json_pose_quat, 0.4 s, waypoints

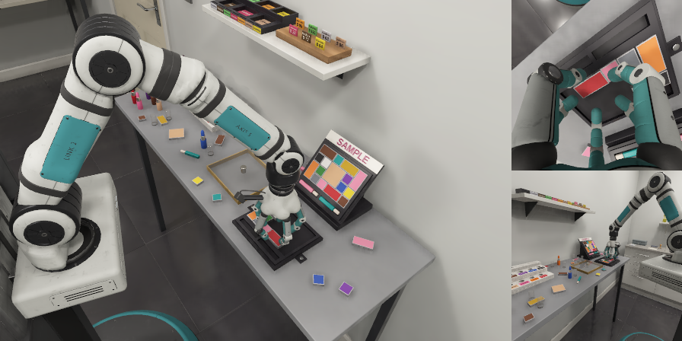R 547 -26 47, -3 1 -100, 95 32 -3, 58, tips 0 -37 147, 36 -12 147, 22 30 147, -22 30 146, -36 -12 146. Base. Camera 278 -606 826, 25 70 -67, 94 -34 0
{"arm": {"position": [0.547, -0.026, 0.047], "rotation": [0.015, -0.585, -0.811, 0.006], "gripper": 0.058, "thumb": [0.000, -0.037, 0.147], "index": [0.036, -0.012, 0.147], "middle": [0.022, 0.030, 0.147], "ring": [-0.022, 0.030, 0.146], "little": [-0.036, -0.012, 0.146]}, "base": [0.000, 0.000, 0.000]}

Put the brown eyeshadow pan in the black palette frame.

{"arm": {"position": [0.522, 0.043, 0.070], "rotation": [0.015, -0.526, -0.850, 0.004], "gripper": 0.054, "thumb": [0.000, -0.034, 0.147], "index": [0.033, -0.011, 0.147], "middle": [0.020, 0.029, 0.147], "ring": [-0.021, 0.029, 0.146], "little": [-0.036, -0.011, 0.146]}}
